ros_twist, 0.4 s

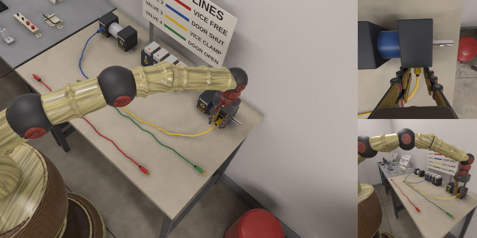R 544 -649 60, -1 0 -100, -41 -91 0, 30. Base. Camera -144 -573 1115, 52 6 -85, 28 -95 10

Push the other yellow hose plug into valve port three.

twist: {linear: {x: -0.054, y: 0.127, z: 0.097}, angular: {x: 0.00, y: 0.00, z: 0.35}}
gripper: {position: 0.025}
cmd_vel: {linear: {x: 0.000, y: 0.000}, angular: {z: 0.000}}
